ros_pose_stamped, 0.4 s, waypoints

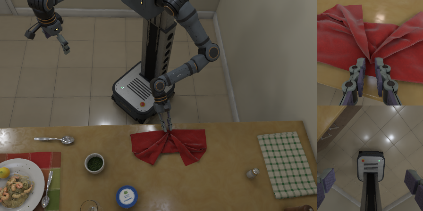R 606 27 405, 0 0 -100, 0 -100 0, 106. L 431 529 37, 35 68 -65, 87 -49 -4, 16. Camera 918 759 1295, -39 -24 -89, -66 75 8
right_pose: {position: {x: 0.6064, y: 0.0267, z: 0.4053}, orientation: {x: 1.000, y: 0.000, z: -0.002, w: 0.001}}
right_gripper: {position: 0.1059}
left_pose: {position: {x: 0.4311, y: 0.5293, z: 0.0374}, orientation: {x: -0.786, y: -0.453, z: -0.354, w: 0.228}}
left_gripper: {position: 0.0156}

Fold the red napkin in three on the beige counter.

right_pose: {position: {x: 0.6063, y: 0.0266, z: 0.4055}, orientation: {x: 1.000, y: 0.000, z: -0.002, w: 0.001}}
right_gripper: {position: 0.1060}
left_pose: {position: {x: 0.4212, y: 0.5195, z: 0.0651}, orientation: {x: -0.786, y: -0.453, z: -0.354, w: 0.227}}
